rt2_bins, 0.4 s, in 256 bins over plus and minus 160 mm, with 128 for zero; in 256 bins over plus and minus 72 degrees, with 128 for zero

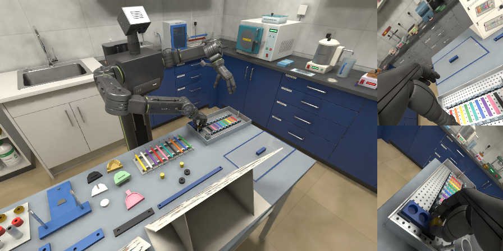R 493 54 35, -1 4 -100, 24 97 4, 9, tips 12 26 104, 21 46 106, 4 49 105, -8 36 47, -18 35 43. L 539 181 228, 0 0 -100, -100 0 0, 81, tips 13 10 103, 18 -89 104, 3 -90 105, -11 -90 102, -24 -88 86. Base. Camera 1005 -582 647, -55 59 -60, 73 68 0

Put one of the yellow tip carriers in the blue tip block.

0 128 127 126 128 128 128 255 128 128 128 128 128 128 128 128 128 128 128 128 128 128 128 128 128 128 128 128 128 0 128 128 128 128 128 128 128 128 128 128 128 128 128 128 128 128 128 128
